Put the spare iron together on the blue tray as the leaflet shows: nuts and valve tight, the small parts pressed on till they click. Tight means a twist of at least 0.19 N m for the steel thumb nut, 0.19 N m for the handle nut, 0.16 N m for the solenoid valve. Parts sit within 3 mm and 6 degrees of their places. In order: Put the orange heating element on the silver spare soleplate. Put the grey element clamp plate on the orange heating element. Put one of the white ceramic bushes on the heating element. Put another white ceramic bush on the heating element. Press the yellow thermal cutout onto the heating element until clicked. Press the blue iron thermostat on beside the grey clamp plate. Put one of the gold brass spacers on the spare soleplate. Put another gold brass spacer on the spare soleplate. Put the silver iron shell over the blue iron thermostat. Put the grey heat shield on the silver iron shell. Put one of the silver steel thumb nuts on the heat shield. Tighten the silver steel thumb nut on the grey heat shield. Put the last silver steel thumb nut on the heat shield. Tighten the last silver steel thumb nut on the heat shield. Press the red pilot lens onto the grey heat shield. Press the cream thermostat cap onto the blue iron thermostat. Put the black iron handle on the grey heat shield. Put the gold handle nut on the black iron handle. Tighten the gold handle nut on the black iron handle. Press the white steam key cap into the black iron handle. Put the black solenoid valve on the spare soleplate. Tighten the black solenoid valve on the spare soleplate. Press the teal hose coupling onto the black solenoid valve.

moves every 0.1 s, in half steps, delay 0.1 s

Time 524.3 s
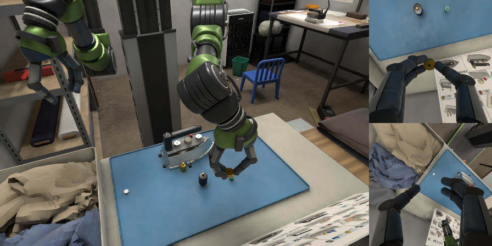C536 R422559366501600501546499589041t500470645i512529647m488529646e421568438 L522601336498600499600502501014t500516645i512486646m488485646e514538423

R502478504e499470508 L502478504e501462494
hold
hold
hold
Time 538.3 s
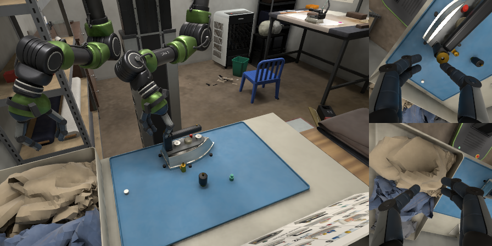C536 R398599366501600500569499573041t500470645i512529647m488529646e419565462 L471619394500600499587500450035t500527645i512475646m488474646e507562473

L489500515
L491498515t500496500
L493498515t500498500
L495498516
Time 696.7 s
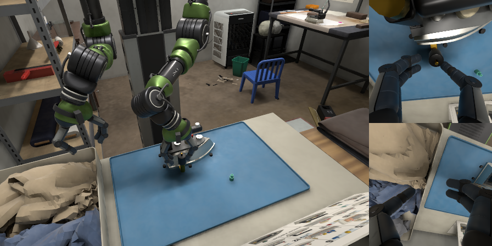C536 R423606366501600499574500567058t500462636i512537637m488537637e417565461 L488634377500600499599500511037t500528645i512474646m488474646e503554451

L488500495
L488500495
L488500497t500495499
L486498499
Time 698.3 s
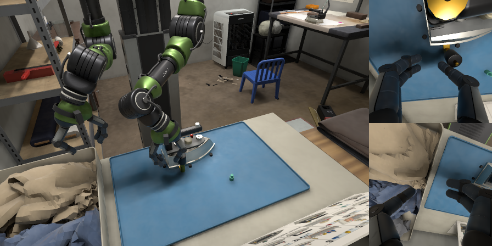C536 R423606366501600499574500567058t500462636i512537637m488537637e417565461 L480634377500600499599500511033t500524645i512474646m488474646e499551449

L498502518t500505500
L500502520
L502502520t500506500
L504502520t500506501
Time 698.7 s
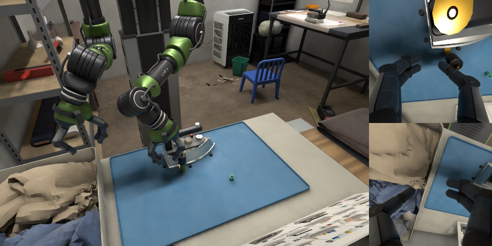C536 R423606366501600499574500567058t500462636i512537637m488537637e417565461 L479634379500600499599500511033t500524645i512474646m488474646e499553451

L506502519
L510502517t500507502
L514502517
L516502518t500508502
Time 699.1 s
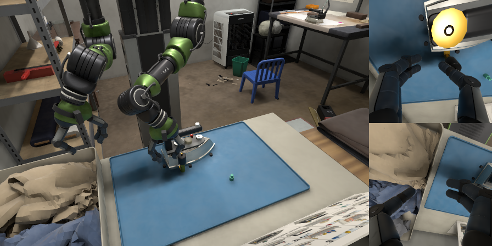C536 R423606366501600499574500567058t500462636i512537637m488537637e417565461 L479634381500600499599500511033t500524645i512474646m488474646e500554453

L516502518
L519502516t500510502
L521504514t500511502
L523504510t500512502
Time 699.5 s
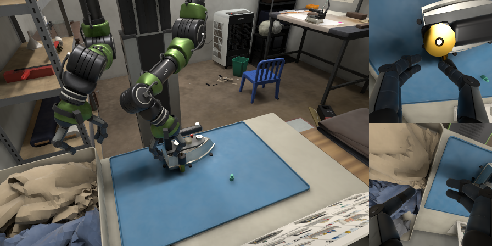C536 R423606366501600499574500567058t500462636i512537637m488537637e417565461 L480634383500600499599500511032t500523645i512474646m488474646e502555456

L498502500t500513502
L496502498t500515502
hold
hold
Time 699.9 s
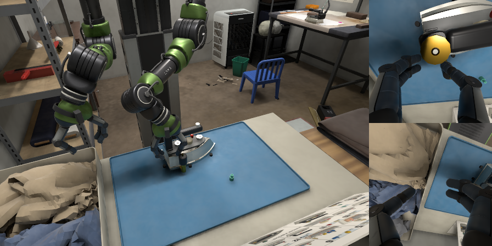C536 R423606367501600499574500567058t500462636i512537637m488537637e417565461 L480634384500600499599500511041t500532646i512474646m488474646e501555455

Lt500505501
Lt500503501
L506502499t500502501
L508502501498500502500t500501500
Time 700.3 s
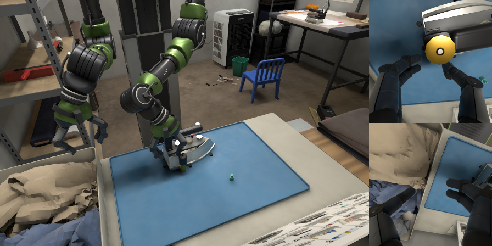C536 R423606367501600499574500567058t500462636i512537637m488537637e417565461 L480634384501600500599500512041t500532646i512474646m488474646e501555455

L518504506t500500501
L529504511t500500501
L541502508t500500501
L550502499t500503500
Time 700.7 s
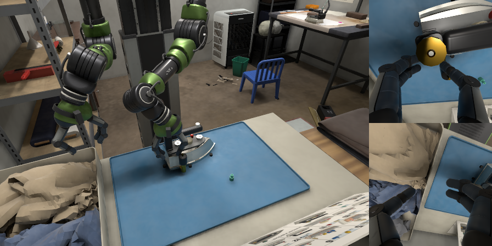C536 R423606366501600499574500567058t500462636i512537637m488537637e417565461 L483634385500600499599500512037t500528647i512474646m488474646e504557458

L546500484
L539498471
L527500468
L520504482
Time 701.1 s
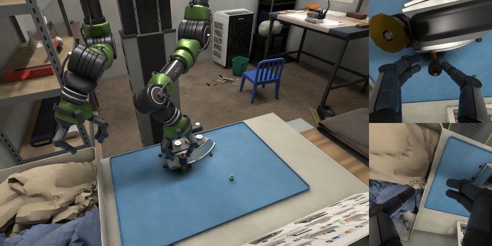C536 R423606366501600499574500567058t500462636i512537637m488537637e417565461 L490634381499600499599501512039t500530646i512474646m488474646e506556456

L514506497t500498499
L510504505t500497499
hold
hold
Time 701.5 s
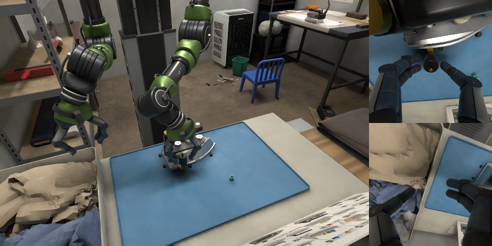C536 R423606366501600499574500567058t500462636i512537637m488537637e417565461 L492635380500600499599500512037t500528645i512474646m488474646e506556456

hold
hold
hold
hold
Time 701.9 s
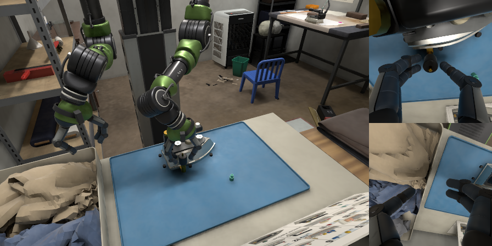C536 R423606366501600499574500567058t500462636i512537637m488537637e417565461 L492635380500600499599500512037t500528645i512474646m488474646e506556456

hold
L502498504t500496500i500504500m500504500
L504498504
L504498504t500496500m500504500
Li500501500m500501500
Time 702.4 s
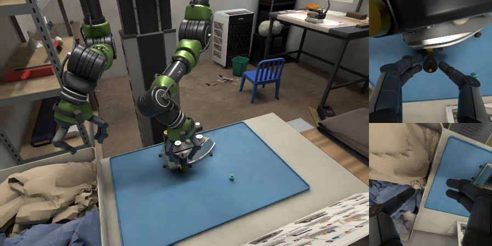C536 R423606366501600499574500567058t500462636i512537637m488537637e417565461 L492635381500600499599500512029t500523645i512478646m488477646e506557456

Lt500491497i500506498m500507498
Lt500498500i500501500m500502500
Lt500491497i500507498m500507498
Lt500487496i500509498m500509498
Lt500480491i500515495m500515495
Lt500480491i500515495m500515494
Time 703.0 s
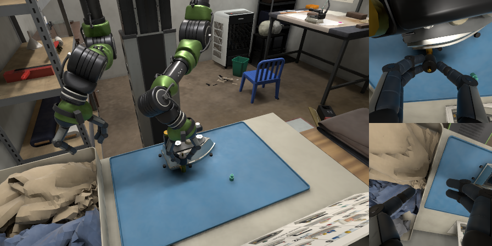C536 R423606366501600499574500567058t500462636i512537637m488537637e417565461 L492636381500600499599500512019t500518644i512482645m488482645e506557456

Lt500479491i500516495m500517494
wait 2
L500498502500516500500
L502498502500532500500
L502498502500544500500
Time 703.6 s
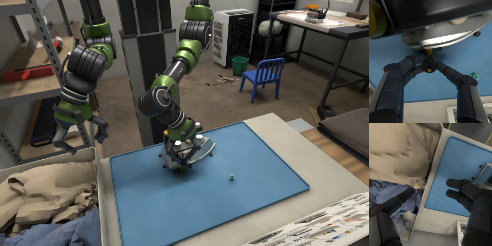C536 R423606366501600499574500567058t500462636i512537637m488537637e417565461 L492635380499600499600501504019t500518644i512482646m488482645e507557457

L500498502498546498500
L500498502498546498500
L500498502498544500500
L502498502500496500500
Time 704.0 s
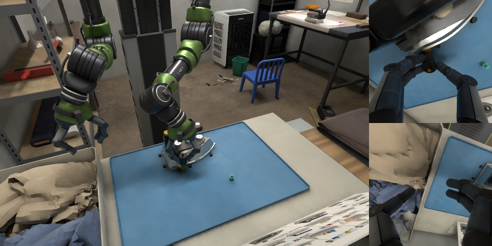C536 R423606366501600499574500567058t500462636i512537637m488537637e417565461 L492635380499600499597500477019t500518644i512482646m488482645e508559462

hold
hold
L500498502
hold
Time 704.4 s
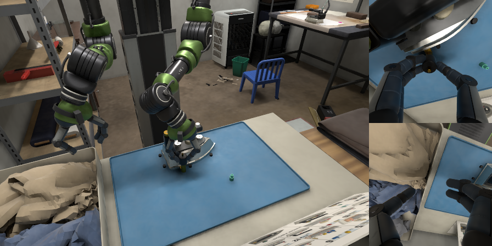C536 R423606366501600499574500567058t500462636i512537637m488537637e417565461 L492635380499600499599500485019t500518644i512483646m488482646e508559461

hold
L500498502500506500500
L500498500500514500500
L500498502500522500500
L500498502500524500500
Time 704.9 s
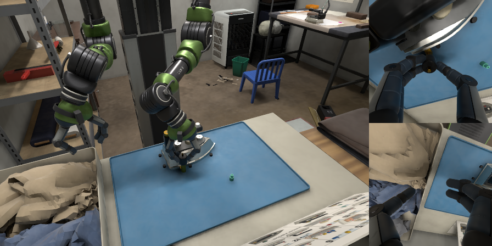C536 R423606366501600499574500567058t500462636i512537637m488537637e417565461 L492635380499600499598501478019t500518644i512482646m488482646e508559462

hold
hold
L500498502498504500500
hold
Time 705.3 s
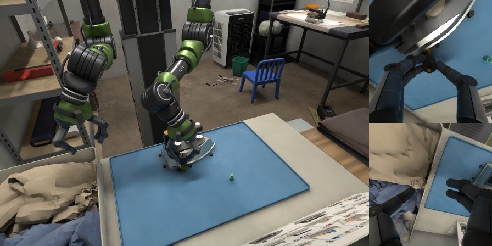C536 R423606366501600499574500567058t500462636i512537637m488537637e417565461 L492635380499600499596501472019t500518644i512482646m488482646e509560463

hold
Lt500484493i500513495m500513495
Lt500494498i500505499m500505499
Lt500501500i500499500m500499500
Lt500502500i500498500m500498500
Lt500502500i500498500m500497500
hold
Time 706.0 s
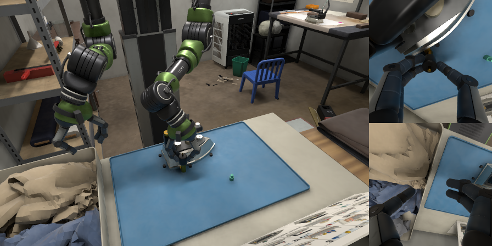C536 R423606366501600499574500567058t500462636i512537637m488537637e417565461 L492635380499600499596500471024t500521644i512480646m488480646e509560463

Li500499500
L502480502
L508460501
L529446495
L555450487502498500500t500499500
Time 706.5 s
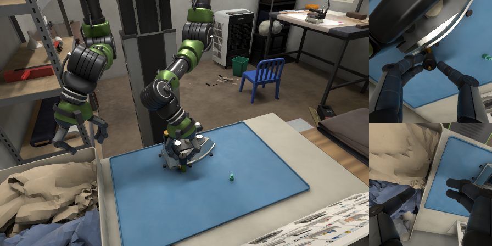C536 R423606366501600499574500567058t500462636i512537637m488537637e417565461 L493631380499600498596500470025t500521644i512479646m488479646e510560464

L582476480502498502500t500501500i500499500m500499500
L599506475t500502501i500498500m500498500
L603528471500498502500t500503501
L603534469500498502500
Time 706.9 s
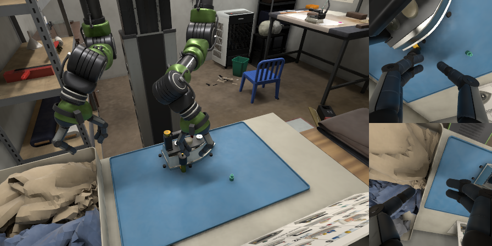C536 R423606366501600499574500567058t500462636i512537637m488537637e417565461 L507628376498600500596502471027t500522645i512478646m488478646e514560463

L603538469500498502500
L601542471500498502500
L591542474
L576538481
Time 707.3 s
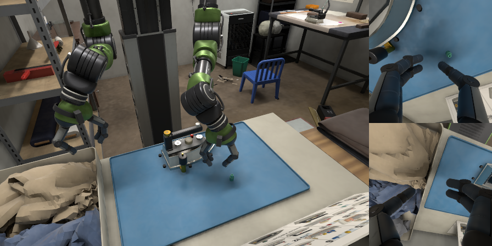C536 R423606366501600499574500567058t500462636i512537637m488537637e417565461 L526637370496600500596504473030t500524645i512477646m488477646e519559458

L551528487
L529520495
L512510497498500500500
hold
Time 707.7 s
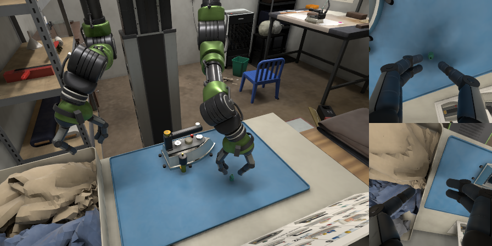C536 R423606366501600499574500567058t500462636i512537637m488537637e417565462 L533641368496600500596504473030t500524645i512477646m488477646e521558455

hold
L500498502
hold
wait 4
L496510502t500496500i500504500m500504500
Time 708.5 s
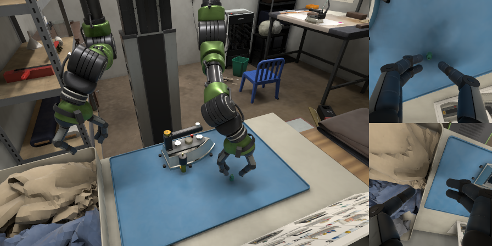C536 R423606366501600499574500567058t500462636i512537637m488537637e417565461 L533641368496600500596504473030t500524645i512477646m488477646e521558455

L492520501
L492528499t500496500
L496526500t500496500i500504500m500504500
L498520500t500498500i500501500m500501500
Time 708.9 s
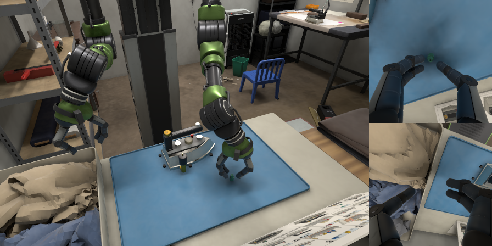C536 R423606366501600499574500567058t500462636i512537637m488537637e417565461 L532645367496600500596504473021t500519645i512481646m488481646e520556453

L500512502500498500500t500491497i500507498m500507498
Lt500498500i500501500m500501500
Lt500492497i500506498m500506498
Lt500501501i500499501m500499501
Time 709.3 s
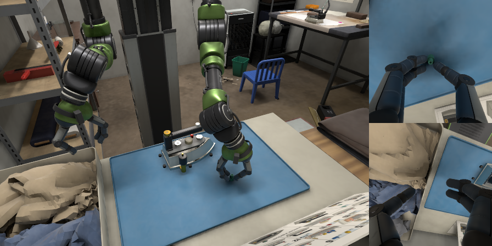C536 R423606366501600499574500567058t500462636i512537637m488537637e417565462 L532647367496600500596504474010t500513644i512486645m488486645e520556451

Lt500504501
hold
Lt500499501i500502501m500502501
Lt500497501i500504501m500503501
Lm500504500
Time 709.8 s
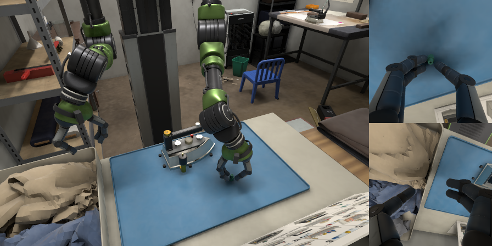C536 R423606366501600499574500567058t500462636i512537637m488537637e417565462 L532647367496600500596504474011t500514645i512487647m488486647e520556451

Lt500496500i500505500m500505500
Lt500495500i500506500m500505500
Lt500495500i500506500m500505500
Lt500501500i500501499m500505500
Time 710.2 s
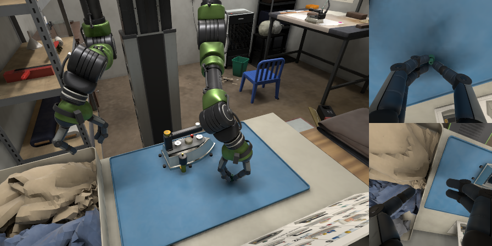C536 R423606366501600499574500567058t500462636i512537637m488537637e417565461 L532647367496600500596504474003t500511646i512490648m488492647e520556451

L500500502t500499500i500503499m500501500
Lt500493497i500506497m500503498
hold
Li500506498
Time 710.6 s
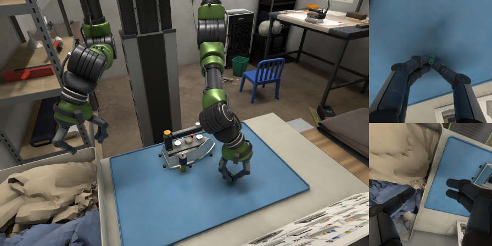C536 R423606366501600499574500567058t500462636i512537637m488537637e417565461 L532647367496600500596504474000t500509645i512491647m488495645e520556451

Li500507498
L500498502i500508497m500501500
L494486503t500494498m500502500
L483470506
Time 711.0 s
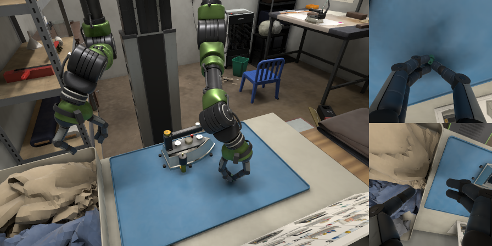C536 R423606366501600499574500567058t500462636i512537637m488537637e417565461 L532646367496600500596504474000t500508645i512491647m488496645e520556452

L461452514t500493497i500510496m500503499
L437444524
L417440528498500502500t500491496i500512495m500503498
L407440530
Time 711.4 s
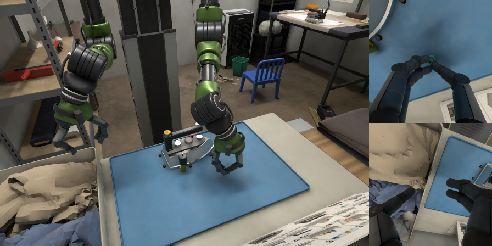C536 R423606366501600499574500567058t500462636i512537637m488537637e417565462 L520636371496600499596504474000t500508645i512491647m488498644e517559459

L403440529496500502500t500490495i500513494m500504498
L403438527
L401438527t500489495i500515494m500505498
L399442527498502500500
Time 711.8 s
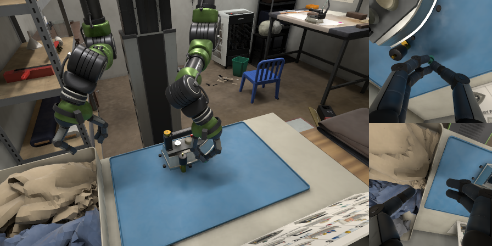C536 R423606366501600499574500567058t500462636i512537637m488537637e417565461 L503625375496600497596503473000t500507644i512491647m488499644e514561464

L407464526
L422486523498500502500i500516493
L450504515
L475510510
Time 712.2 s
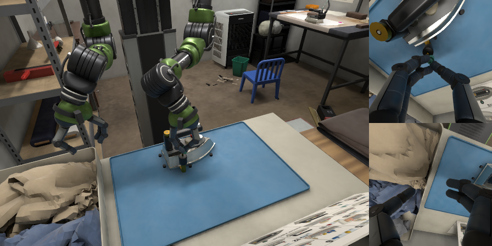C536 R423606366501600499574500567058t500462636i512537637m488537637e417565461 L491623378496600495596503473000t500507644i512491647m488499644e510560465

L493510505
hold
hold
hold
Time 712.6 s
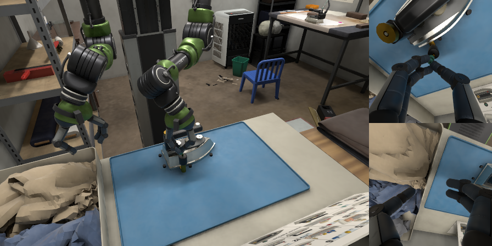C536 R423606366501600499574500567058t500462636i512537637m488537637e417565461 L490624379495600496596504473000t500507644i512491647m488499644e510560465

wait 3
L506496501508500503500
L512496501513500507500
L514496499519500510500
L514498499519500510500
